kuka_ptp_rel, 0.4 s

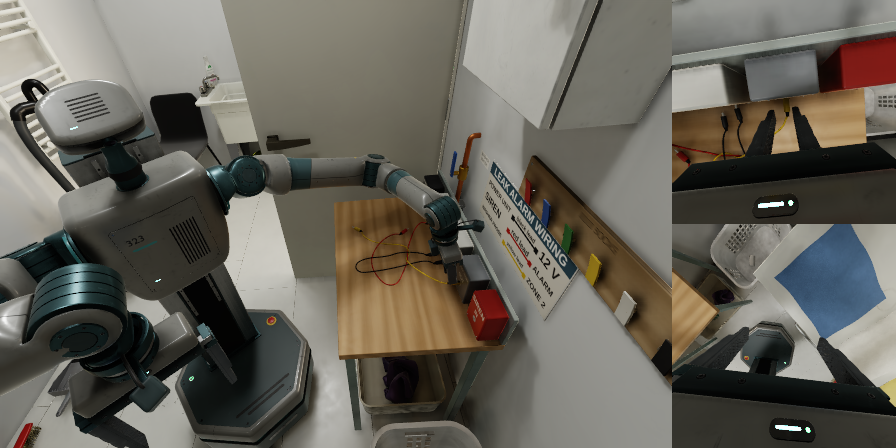R joints 115 30 -89 109 -65 95 -100, 513 -101 348, 0 0 -100, 0 -100 0, 128. L joints 31 70 -25 102 62 -96 70, 541 601 78, 14 18 -97, 78 -62 0, 32. Torso joints 622. Base. Camera 816 -8 848, -60 44 -66, 65 76 -8

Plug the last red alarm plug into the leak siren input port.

R: PTP_REL {A1 -0.04, A2 0.00, A3 -0.02, A4 -0.08, A5 -0.02, A6 0.01, A7 -0.08}
L: PTP_REL {A1 -13.26, A2 13.23, A3 4.59, A4 6.05, A5 8.85, A6 9.10, A7 11.87}
